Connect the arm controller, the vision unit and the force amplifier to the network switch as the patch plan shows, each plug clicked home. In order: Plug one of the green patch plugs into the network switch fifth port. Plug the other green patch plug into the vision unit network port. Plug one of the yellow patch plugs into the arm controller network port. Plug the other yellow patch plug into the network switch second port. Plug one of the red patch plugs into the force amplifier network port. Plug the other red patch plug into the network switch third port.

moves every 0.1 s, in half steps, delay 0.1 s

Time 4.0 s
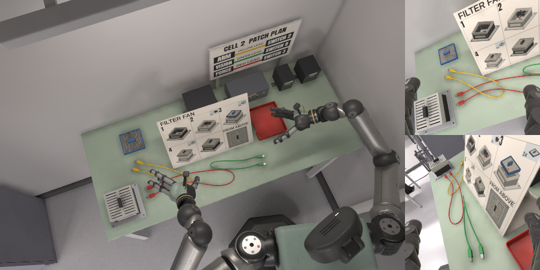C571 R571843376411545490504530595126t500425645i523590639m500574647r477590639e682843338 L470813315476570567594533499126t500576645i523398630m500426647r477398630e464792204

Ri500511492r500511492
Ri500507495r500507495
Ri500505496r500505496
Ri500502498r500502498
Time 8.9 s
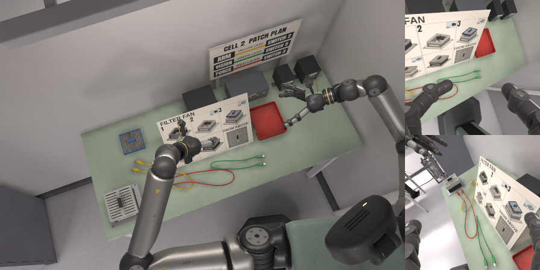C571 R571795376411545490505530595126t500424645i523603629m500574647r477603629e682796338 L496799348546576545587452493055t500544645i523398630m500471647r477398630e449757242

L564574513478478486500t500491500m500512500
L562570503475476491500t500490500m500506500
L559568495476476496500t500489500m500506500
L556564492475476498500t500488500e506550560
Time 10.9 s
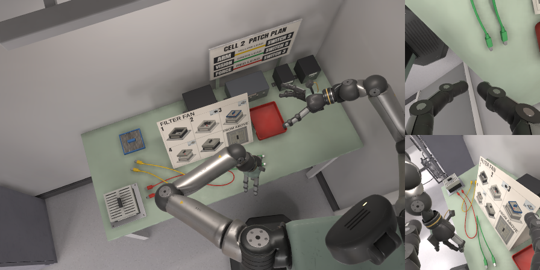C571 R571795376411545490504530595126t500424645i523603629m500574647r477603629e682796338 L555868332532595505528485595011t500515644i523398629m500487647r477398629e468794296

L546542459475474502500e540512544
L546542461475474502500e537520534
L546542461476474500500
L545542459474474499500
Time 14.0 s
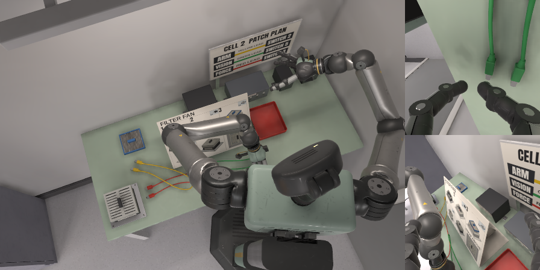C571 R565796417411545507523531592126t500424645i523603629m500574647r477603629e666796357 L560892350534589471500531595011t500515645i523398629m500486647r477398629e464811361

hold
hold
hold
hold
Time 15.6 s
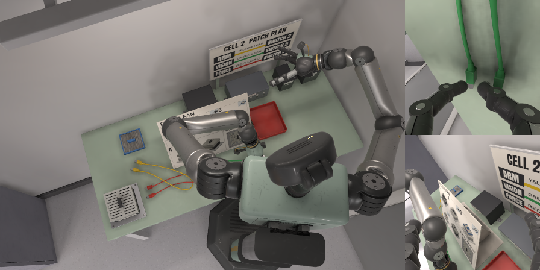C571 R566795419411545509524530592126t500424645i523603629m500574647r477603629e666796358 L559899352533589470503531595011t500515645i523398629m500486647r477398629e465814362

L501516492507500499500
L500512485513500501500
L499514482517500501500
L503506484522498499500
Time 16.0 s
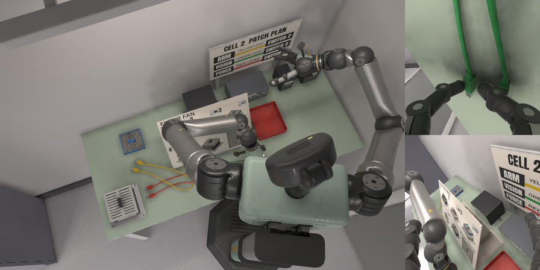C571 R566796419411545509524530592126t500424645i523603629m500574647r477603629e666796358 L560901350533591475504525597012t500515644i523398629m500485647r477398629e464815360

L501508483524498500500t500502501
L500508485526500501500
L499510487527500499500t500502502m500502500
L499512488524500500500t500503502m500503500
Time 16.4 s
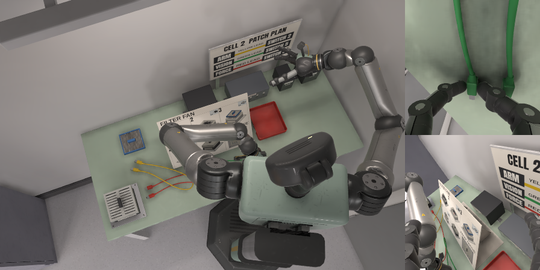C571 R566795419411545509524530592126t500424645i523603629m500574647r477603629e666796358 L560902349534594493503506600012t500515644i523398629m500485647r477398629e460817356

L500510491515500500500t500502501m500506500
Lt500497499i500501501m500506498r500501501
L498510499t500487495i500504504m500516493r500504504
Lt500479490i500506505m500526486r500506505
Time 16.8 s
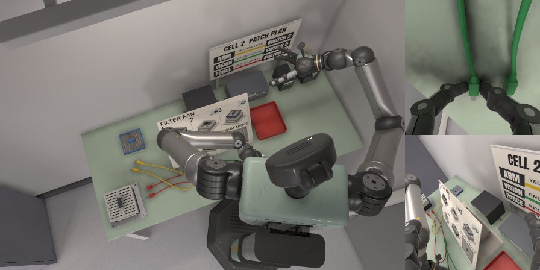C571 R566795419411545509524530592126t500424645i523603629m500574647r477603629e666796358 L560902348535594502503497600010t500516645i523398629m500489646r477398629e459818354

Lt500478489i500506505m500528484r500506505
L497506497t500479490i500506505r500506505
L498494495t500481491i500506505r500506505
L498482495i500507505r500507505
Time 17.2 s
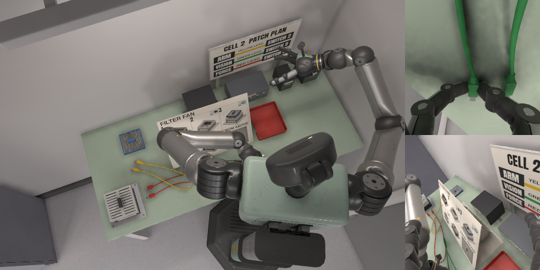C571 R566795419411545509524530592126t500424645i523603629m500574647r477603629e666796358 L560902348535594502503497600007t500514643i523404635m500490645r477404635e459818354

L501470498t500483492m500525487
L500466500t500488495i500504503m500516493r500504503
L499468497t500492497i500505503m500511496r500505503
L499472497i500504502r500504502
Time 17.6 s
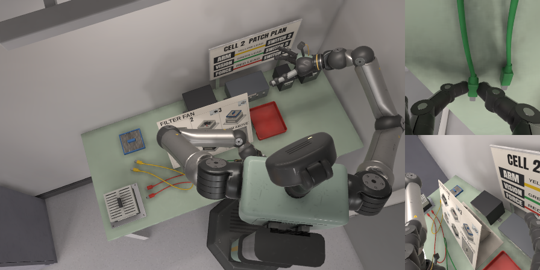C571 R566795419411545509524530592126t500424645i523603629m500574647r477603629e666796358 L560896348535594502503497600007t500514644i523411640m500489646r477411640e459816356

L501482498i500501501m500512495r500501501
Li500502501r500502501
hold
Li500501500r500501500
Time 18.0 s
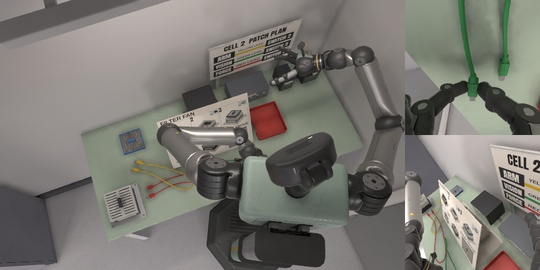C571 R566795419411545509524530592126t500424645i523603629m500574647r477603629e666796358 L560893348535594502503497600008t500514644i523415642m500488646r477415642e460816357

L499502497497500501500i500501500r500501500
L500510496491498500500i500502501r500502501
L502520496487496501500i500504502r500504502
L502524495482496501500
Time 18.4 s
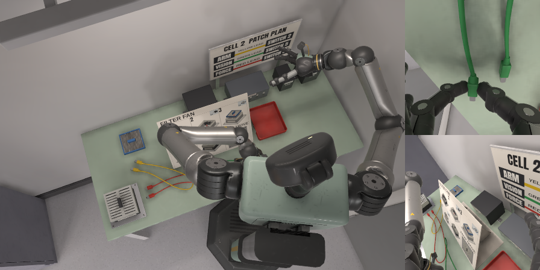C571 R566795419411545509524530592126t500424645i523603629m500574647r477603629e666796358 L560895347534594498502501600008t500514644i523417643m500488646r477417643e460816357

L502524495482496501500
L501526494483496499500
L500524496486496498500t500493497i500501500m500509496r500501500
L499514497491496500500t500498499m500503499
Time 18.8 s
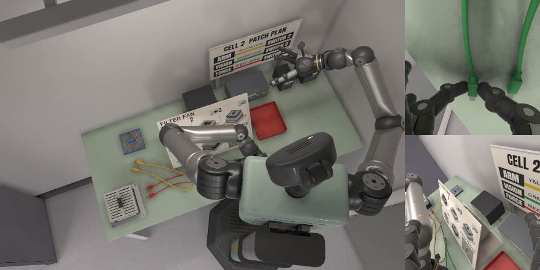C571 R566795419411545509524530592126t500424645i523603629m500574647r477603629e666796358 L560901346534593487499515599008t500514644i523420644m500488646r477420644e461818356

Lt500501500i500499500m500499500r500499500
L500502496498500499500
Lt500502501
L499502497t500502501m500500499
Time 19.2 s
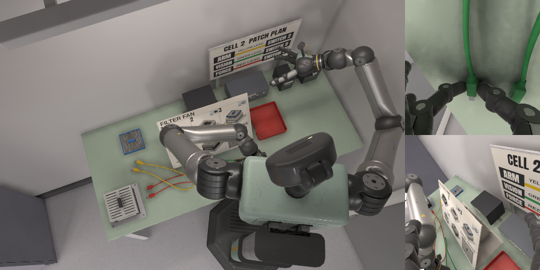C571 R566795419411545509524530592126t500424645i523603629m500574647r477603629e666796358 L560901346535592484497517598011t500514643i523419644m500486647r477419644e461818356

Lt500505501m500498500
Lt500506501m500497500
Lt500507501
Lt500508501
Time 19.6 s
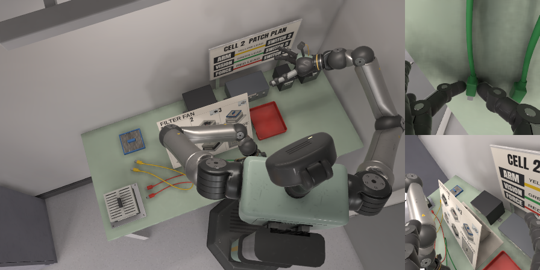C571 R566795419411545509524530592126t500424645i523603629m500574647r477603629e666796358 L560902346535592484498518598014t500515643i523419644m500484647r477419644e461818356

L500498500502500501500
L498486499504502502500t500508502
L500472496506502501500m500501500
L501474492517504501500t500501501i500491495m500499500r500491495
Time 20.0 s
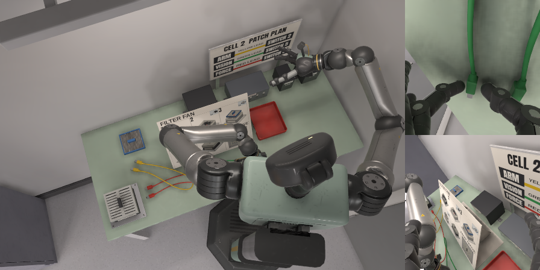C571 R566795419411545509524530592126t500424645i523603629m500574647r477603629e666796358 L560900346534593486498516599021t500522644i523419644m500483647r477419644e461817357

L500486489528506501500t500498501i500489493m500498500r500489493e496498498
L499490487531508499500i500490493r500490493
L499492488529508498500i500488491r500488491
L500494491518504499500i500489491r500489491
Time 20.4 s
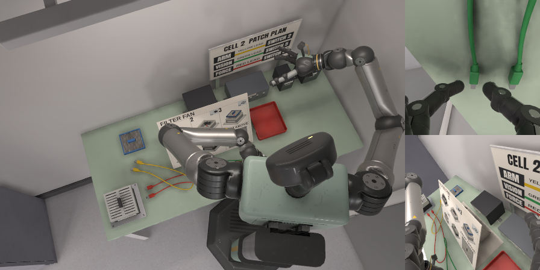C571 R566795419411545509524530592126t500424645i523603629m500574647r477603629e666796358 L560896345535594502503497600022t500521645i523409638m500481647r477409638e459817355

L500496496506502501500i500491493r500491493
hold
L500500500
hold
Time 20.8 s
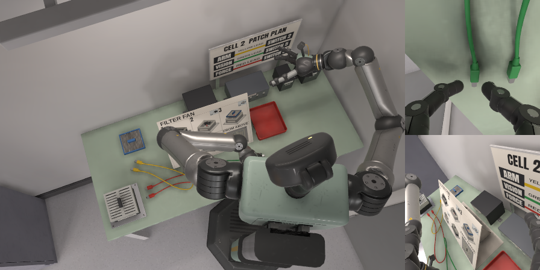C571 R566795419411545509524530592126t500424645i523603629m500574647r477603629e666796358 L560896344535594506505491600022t500521645i523398629m500481647r477398629e459818354

hold
L501506492509506500500t500496500m500504500
L503512488516512498500t500497499m500504499
L500516489512510499500t500490497i500502502m500515495r500502502
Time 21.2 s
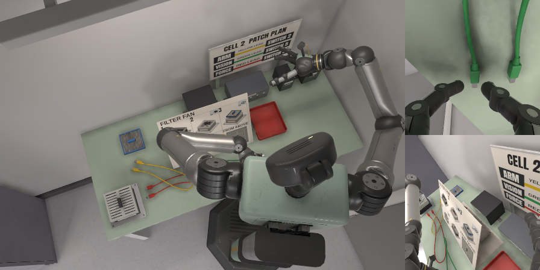C571 R566795419411545509524530592126t500424645i523603629m500574647r477603629e666796358 L561897343535593510509486599017t500519645i523398629m500483647r477398629e458819352

L500516496t500498500i500500499m500502500r500500499
L500514500t500495499i500501500m500507498r500501500
L500508500t500489496i500502502m500514494r500502502
L499504506498500499500t500501501i500497497m500500501r500497497
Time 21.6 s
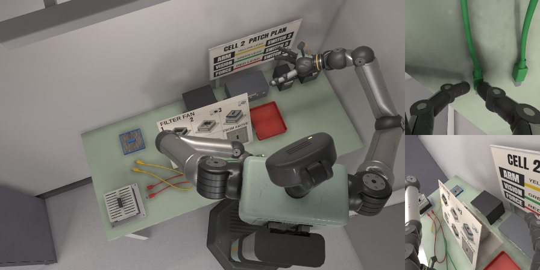C571 R566795419411545509524530592126t500424645i523603629m500574647r477603629e666796358 L561900343536593511511484598001t500513643i523402633m500494643r477402633e458819351

L500506511496500500500t500504502i500496496m500492503r500496496
L499508517493500501500m500489505
L499508517490500502500t500506503i500496496m500492503r500496496
Lt500505503i500497498m500497501r500496496
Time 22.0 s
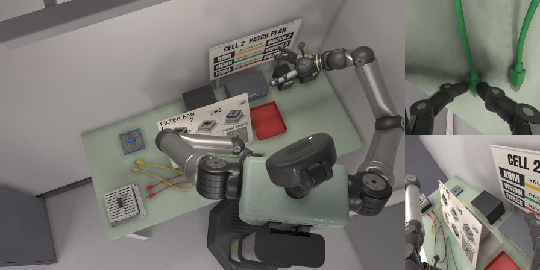C571 R566795419411545509524530592126t500424645i523603629m500574647r477603629e666796358 L561901346535593507511489599013t500516645i523402633m500485647r477402633e459818353

L500504500i500496496m500500499
Lt500499500i500498498m500501499
Lt500498499i500497497r500496496
hold
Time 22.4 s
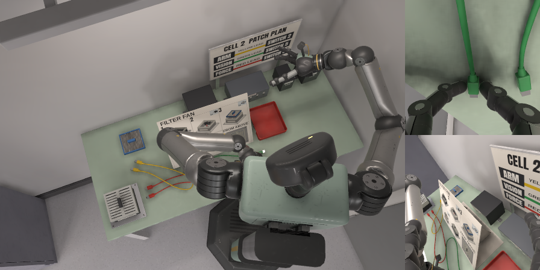C571 R566795419411545509524530592126t500424645i523603629m500574647r477603629e666796358 L561901347535593506511490599014t500517646i523399630m500486646r477402633e459818353

Li500499499
Lt500499499
Lt500499499r500496496
L500502500496500500500m500501500
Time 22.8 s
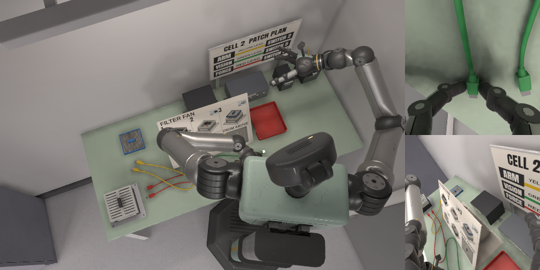C571 R566795419411545509524530592126t500424645i523603629m500574647r477603629e666796358 L561901347535593506511490599013t500516645i523398629m500485646r477402633e459818353

L501508503487500501500m500500501r500495496
L498510504486500502500t500491497i500502502m500512496r500496497
Lt500483493i500505504m500523489r500500499
Lt500478490i500506505m500531483r500505504
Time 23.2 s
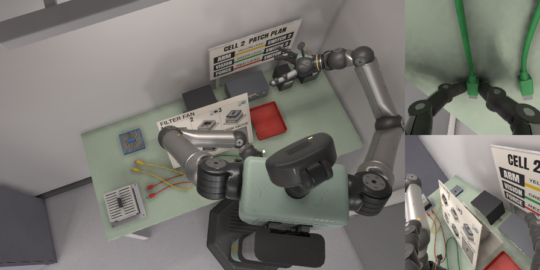C571 R566795419411545509524530592126t500424645i523603629m500574647r477603629e666796358 L561902347535594499511497599009t500514644i523400631m500487646r477400632e461818355

Li500506505r500506505
L497500497i500506505r500506505
L498486495i500507505r500507505
L500474496i500507504
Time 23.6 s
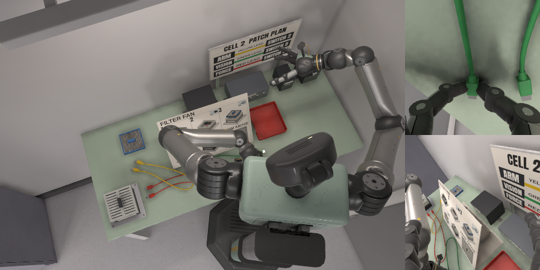C571 R566795419411545509524530592126t500424645i523603629m500574647r477603629e666796358 L561901347534594499511497599008t500513644i523407637m500487646r477408638e461818356

L501468498t500487494i500507504m500522490r500505503
L499468497t500492497i500507504m500513495r500505503
L499470497i500507504r500505503
L499478497t500492497i500507504m500514494r500505503
